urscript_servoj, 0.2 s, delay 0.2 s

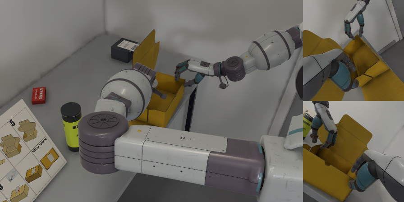R joints 31 87 -43 126 -27 -36 106, 614 -408 908, 55 2 -83, 83 8 55, 29, tips 21 33 154, 30 82 155, 5 83 155. L joints 111 20 -105 97 70 -37 0, 698 -178 911, 27 3 -96, -13 99 -1, 31, tips 21 -32 153, 30 -84 155, 5 -84 154. Torso joints 474. Base. Camera 205 752 1810, 33 -69 -65, -88 -47 4
servoj([0.5422, 1.5250, -0.7471, 2.2024, -0.4657, -0.6367, 1.8546]) # right
rq_move(192) # right
set_thumb([0.021, 0.033, 0.154]) # right
set_index([0.030, 0.082, 0.155]) # right
set_middle([0.005, 0.083, 0.155]) # right
servoj([1.9377, 0.3412, -1.8309, 1.6849, 1.2186, -0.6395, -0.0068]) # left
rq_move(188) # left
set_thumb([0.021, -0.032, 0.153]) # left
set_index([0.030, -0.084, 0.155]) # left
set_middle([0.005, -0.084, 0.154]) # left
set_torso([0.474])
set_base([0.000, 0.000, 0.0000])

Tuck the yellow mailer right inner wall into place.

servoj([0.5469, 1.5049, -0.7528, 2.1783, -0.4155, -0.6076, 1.8217]) # right
rq_move(224) # right
set_thumb([0.023, 0.035, 0.153]) # right
set_middle([0.007, 0.068, 0.151]) # right
servoj([1.9367, 0.2446, -1.7863, 1.5807, 1.3271, -0.6220, -0.0674]) # left
set_thumb([0.022, -0.032, 0.153]) # left
set_middle([0.005, -0.084, 0.155]) # left
set_base([0.000, 0.000, -0.0002])
